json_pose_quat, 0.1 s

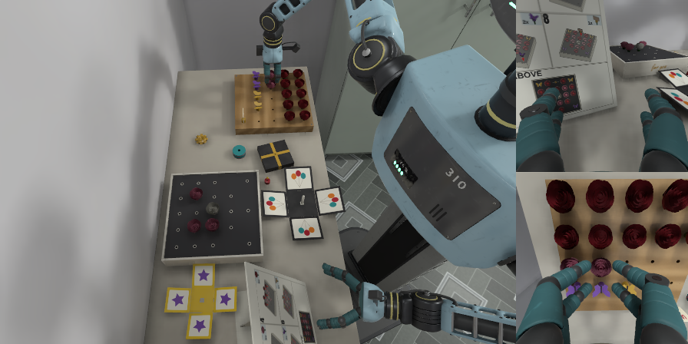R 97 -668 856, 0 1 -100, 34 94 1, 27, tips 19 -22 131, 19 22 131, -19 22 131, -19 -22 131. L 274 63 816, 80 -54 -26, -56 -83 0, 112, tips 19 66 131, 19 -66 131, -19 -66 131, -19 66 131. Base. Camera 483 142 1642, -20 -49 -85, -92 39 -1
{"right": {"position": [0.097, -0.668, 0.856], "rotation": [0.000, -0.173, -0.985, -0.004], "gripper": 0.027, "thumb": [0.019, -0.022, 0.131], "index": [0.019, 0.022, 0.131], "middle": [-0.019, 0.022, 0.131], "ring": [-0.019, -0.022, 0.131]}, "left": {"position": [0.274, 0.063, 0.816], "rotation": [0.178, 0.759, -0.234, 0.581], "gripper": 0.112, "thumb": [0.019, 0.066, 0.131], "index": [0.019, -0.066, 0.131], "middle": [-0.019, -0.066, 0.131], "ring": [-0.019, 0.066, 0.131]}, "base": [0.000, 0.000, 0.000]}

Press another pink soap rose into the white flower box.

{"right": {"position": [0.097, -0.669, 0.847], "rotation": [0.002, -0.172, -0.985, 0.000], "gripper": 0.028}, "left": {"rotation": [0.179, 0.759, -0.233, 0.581]}}
